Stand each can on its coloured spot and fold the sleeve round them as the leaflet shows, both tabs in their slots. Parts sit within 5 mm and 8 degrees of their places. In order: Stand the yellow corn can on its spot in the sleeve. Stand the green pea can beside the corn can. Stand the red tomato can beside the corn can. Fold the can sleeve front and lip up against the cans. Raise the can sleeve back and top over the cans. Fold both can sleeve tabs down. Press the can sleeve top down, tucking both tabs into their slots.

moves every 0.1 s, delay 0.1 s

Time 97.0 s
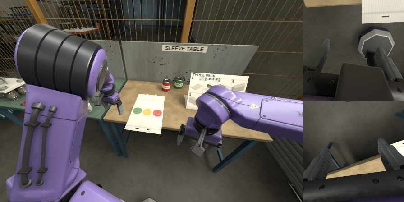C541 R536597296500600500409500541094e597527241 L443614361500600500591500459094e465516293

hold
B502500500
B509500498
B518500496
B528500494
B536500492
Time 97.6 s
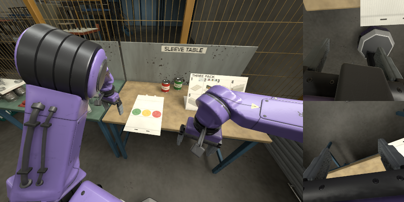C540 R536597296500600501409500541094e597527241 L443614362500600500591500459094e465516293

B545500490
B552499488
B559499487
B565499486
B570499487
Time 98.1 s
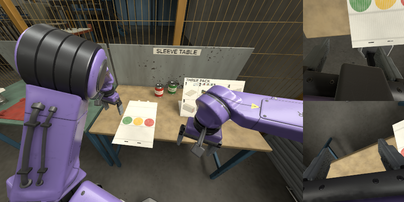C540 R536597296500600500409500541094e597527241 L443614362500600500591500459094e465516293

B573499485
B575499485
B577499484
B577499484
B575499484
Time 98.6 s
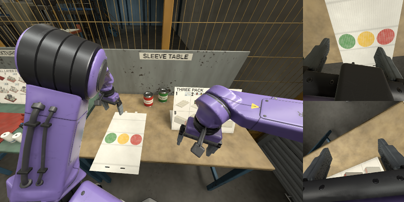C540 R536597296500600500409500541094e596527238 L443614361500600500591500459094e463516289

B572499485
B568499485
B563499487
B557499488
B550499490
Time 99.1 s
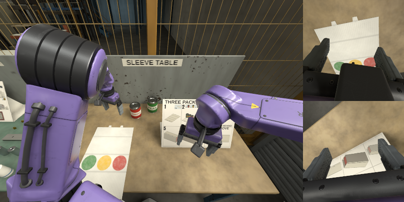C541 R536597296500600500409500541094e596527238 L443614361500600500591500459094e463516289

B543499492
B534500494
B525500496
B515500497
B507500499
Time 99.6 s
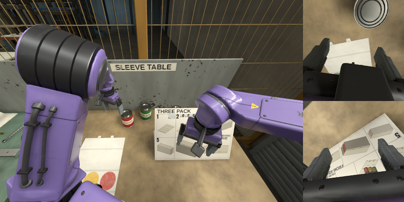C541 R536597296500600500409500541094e596527239 L443614361500600500591500459094e464516291

B501500509
B499500524
L498500499 B499500541
R498500501 B500500556
R498500502 L497501501 B500500567
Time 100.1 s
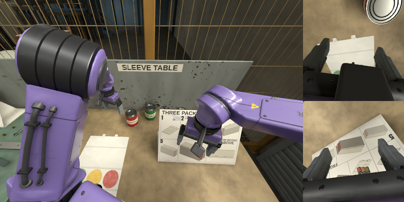C540 R536597296500600500409500541094e597527239 L443614362500600500591500459094e466516294

B500500574
B500500576
L499499498 B500500573
B500500567
B500500556
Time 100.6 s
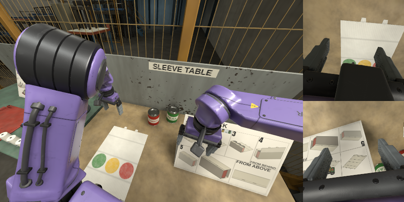C541 R536597296500600500409500541094e598527238 L442614361500600500591500459094e467516293

L501500500 B500500542
L502500500 B500500525
hold
R502500499 L503499500
hold
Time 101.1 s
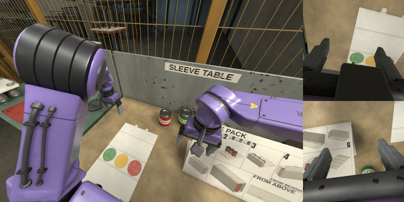C541 R536597296500600500409500541094e597527241 L443614361500600500591500459094e465516293

hold
hold
hold
L500500500
hold
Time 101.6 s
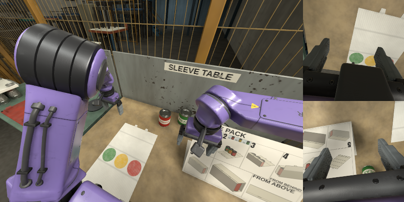C541 R536597296500600500409500541094e597527241 L443614361500600500591500459094e465516293

hold
hold
L503503497498500499500
L509508491494500499500e490498504
L518514482488501498500e479497507
L527518475483502497500e467496510
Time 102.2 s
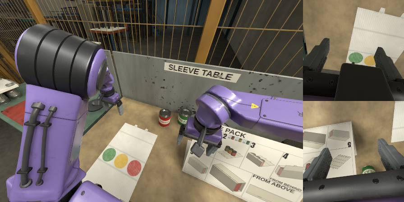C541 R536597296500600500409500541094e597527241 L443615361501600498591499459094e465516293

L535517470480504497500e457497513
L541512469480506498500e447498514
L545502472483509500500e439500514
L546490480490510501500e432504513
L545476493498510502500e429509511
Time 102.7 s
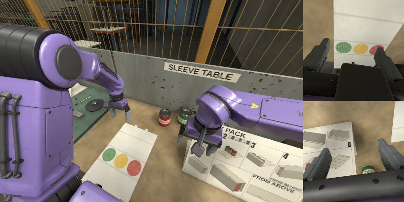C541 R536597296500600500409500541094e597527240 L456620350502597475589487456094e449515298

L542463507508507502500e427514508
L536451521516504501500e429519506
L529441531523499499500e433522503
L521435537527494496500e440524501
L513434537528490494500e449523499
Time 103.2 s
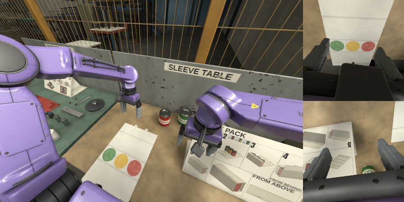C541 R536597296500600500409500541094e597527241 L471607351497598482584493447094e423520302

L507439533526489493500e458521498
L502451526520490494500e470517498
L500467517513493496500e481511499
L499482510507496498500
L500493504503498499500
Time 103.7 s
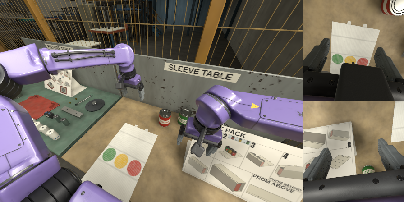C540 R536597296500600500409500541094e597527241 L475586363505599513590501457094e408527302

hold
hold
hold
R516492511501508499500 L520511502501503499500
R531485523501516499500 L540522505502507498500
R546478534502523498500 L558532507503510498500
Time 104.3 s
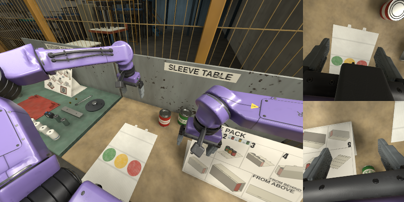C540 R537597297500600500409500542094e597527241 L475584364506598516591501458094e407528302

R553476539502526498500 L566536508503512497500e540505529
R555478539502526497500 L569538508503512497500e543508529
R554480539502527497500 L568538507504512496500e545511529
R553486539502527497500 L567538507504512496500e547513527
R553491539502527497500 L568538507504513496500e549515526
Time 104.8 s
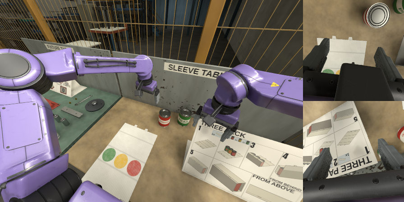C541 R557588311503600502429501571094e598527238 L501598366512598518583500445094e426529314

R554496539502527497500 L569538507504513496500e551519524
R554499539502527497500 L570538507504513497500e552522522
R554502539502527497500 L569538507504512496500
R552506537502526497500 L568538506504512496500
R547518534502524497500 L568538506504512496500
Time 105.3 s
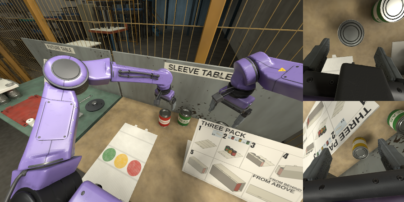C541 R576586324507600502455501589094e597528243 L524611368518596520574500433094e442535320

R542533531502521497500 L568538506504512496500
R537550526502518498500 L569538507504512496500
R531562523501515498500 L566536506503512497500e554545504
R527570520501513498500 L549527504503509497500e538537503
R525573519501512498500 L529516502e522523501
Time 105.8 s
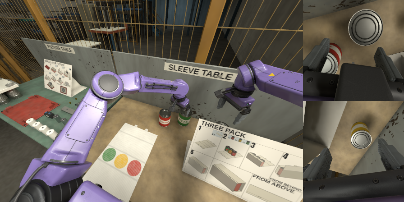C541 R592598335510599501482501598094e597536251 L549625370525595520563500423094e463549324

R524573518502512498500
R522569516502512499500
R516552512
R509532507501505500500 L501500500
hold
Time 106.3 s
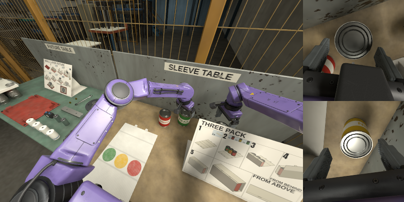C541 R602624341512599500498501600094e599550260 L557629371528594521559500420094e469554324

hold
hold
hold
R504512501 L504510504
R509524501 L508521507
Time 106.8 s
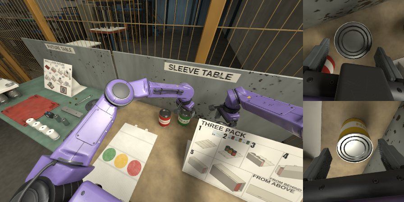C540 R603628342512599500499500600094e599552261 L557629371528594521560500420094e469555324

R513535501 L511531510499500501500
R514538501500500499500 L512533510
R510529501 L509525508
R506517500
hold
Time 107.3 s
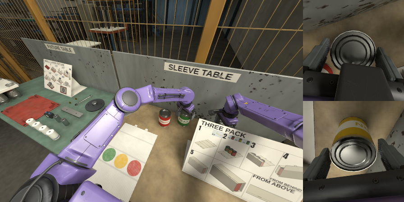C541 R606639342513599500499500600094e600559262 L560639374527594520560500420094e475564323

L500501500
hold
R500500500500500500460 L500501500500500500460
R500500500500500500460 L500501500500500500460
R499500500500500500460 L500500500500500500460
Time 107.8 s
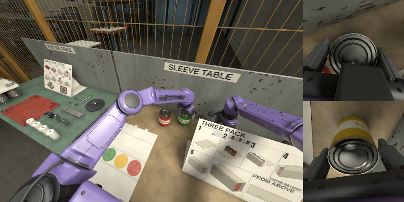C540 R607640342513599500499500600090e600559262 L561640374527594520560500420084e476565323

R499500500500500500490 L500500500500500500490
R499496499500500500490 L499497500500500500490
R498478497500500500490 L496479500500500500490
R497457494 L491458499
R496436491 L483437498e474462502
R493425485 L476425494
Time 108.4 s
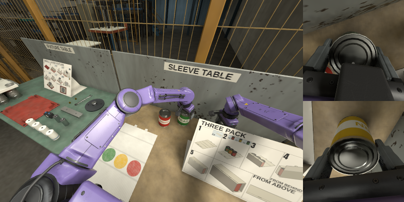C541 R606637341513599500499500600083e600556260 L559637374527594520559500420084e474562322

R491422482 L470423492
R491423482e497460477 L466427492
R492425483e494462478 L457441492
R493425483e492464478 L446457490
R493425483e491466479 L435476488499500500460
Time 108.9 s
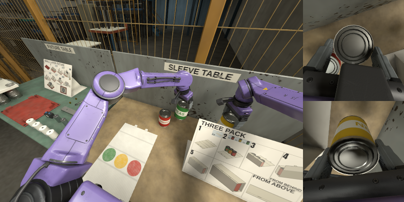C541 R604610336513599500499500600083e600542253 L549611373527594521560500420073e461545323

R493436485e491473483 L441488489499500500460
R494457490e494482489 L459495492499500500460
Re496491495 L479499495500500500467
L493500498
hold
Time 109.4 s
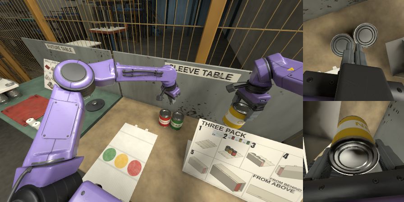C540 R602589332513599500499500600083e599533248 L531605370528594520560500420000e443538322

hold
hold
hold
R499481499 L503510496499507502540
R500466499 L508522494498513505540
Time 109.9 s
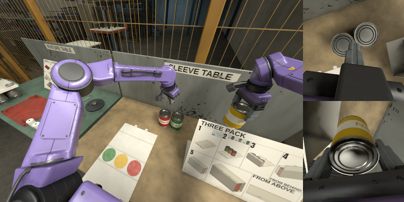C541 R602589331513599500499500600083e598533247 L530605370528594521560500420000e441538322

R500451500 L512533491496519508540
R499445500 L513536491496521509540
R498443500 L513537490496523509540
R498445499 L513537490496523509524
R499459499 L513538489496523509500e526529509
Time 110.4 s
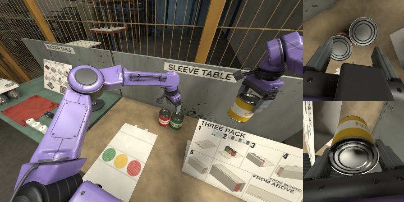C541 R602574331513599500499500600083e592529248 L534616367522597512541501409081e448544325

R499475499 L513536490496521508500
L510527492497516506500
hold
hold
hold
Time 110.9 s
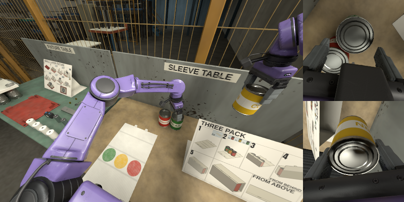C541 R602564331513599500499500600083e588526249 L538628364514599502517500401094e457554327

hold
hold
hold
hold
L505511501
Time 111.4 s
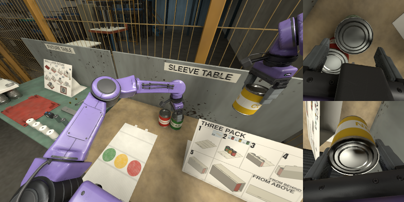C541 R602564331513599500499500600083e588527249 L539628364514599502516500401094e457554327

R499497499 L510523503
L514534504
L516536504
L512527503
L507516501
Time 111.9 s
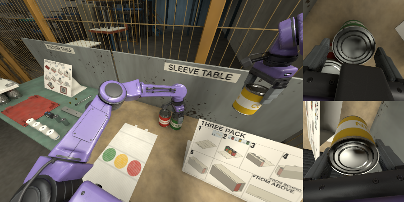C541 R602564331513599500499500600083e588527249 L542636365514599502516500401094e462559327

hold
hold
hold
L500500499500500500460
L500500499500500500460
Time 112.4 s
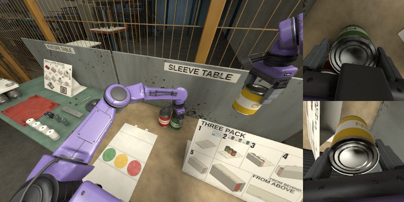C541 R602564331513599500499500600083e589527249 L544640365514599502516500401094e465562327

L500499499500500500460
L499499500500500500490
L499496499500500500490
L500477493500500500490
L500455485e489474496
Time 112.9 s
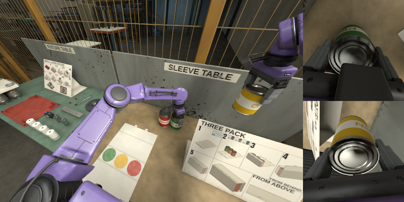C541 R602564331513599500499500600083e588527249 L544640365514599502516500401084e465561327

L494435477e479461494
L486427471e470456492
L474425470e461454491
L464431472
L450446481
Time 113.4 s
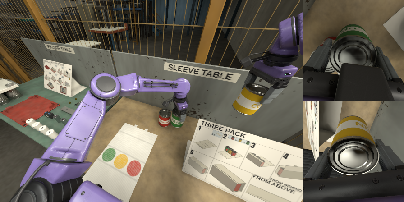C541 R602564331513599500499500600083e588526249 L540618357514599503516500401084e453546325

L437462490
L427476498e430488491
L421483501
L419486503
L423488503
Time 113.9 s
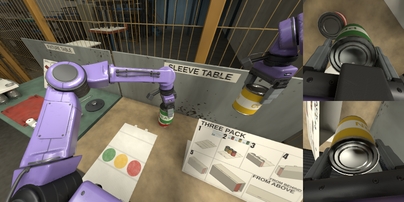C541 R602564331513599500499500600083e588526249 L519607355514599502516500401084e433540322

L442491502
hold
hold
hold
hold
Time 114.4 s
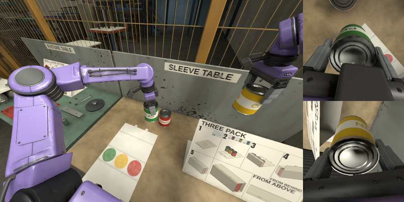C541 R602564331513599500499500600083e589526249 L499605356514599502516500401084e416541318

hold
hold
hold
L498496498
L498496497
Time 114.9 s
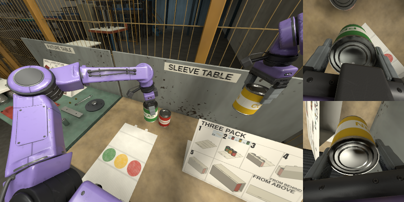C541 R602564331513599500499500600083e589526249 L499605356514599502516500401084e416541318

hold
L498496498
hold
hold
hold
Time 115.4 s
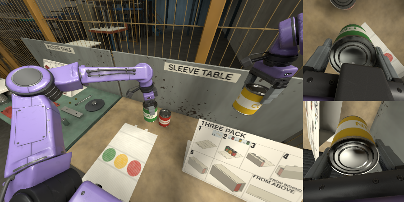C541 R602564331513599500499500600083e588526249 L498604356514599502516500401084e415541318

hold
B500500492
B500500476
R500497497 L501497498 B500500457
R503498496 B500500442
L504497497 B500500434
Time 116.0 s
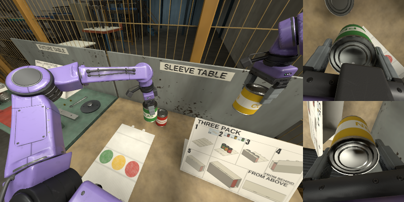C541 R602564331513599500499500600083e589526249 L498604356514599502516500401084e416541317

B500500434
B500500442
B500500458
B500500477
R496496500 L496498499 B497500494
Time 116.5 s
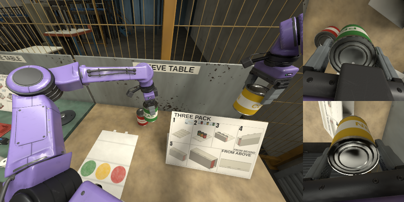C541 R602564331512599500499500600083e588526248 L498604356514599502516500401084e415540318

R496497501 L496498500 B489500501
B478500501
B466500500
R498494492 B456500500
B448500500
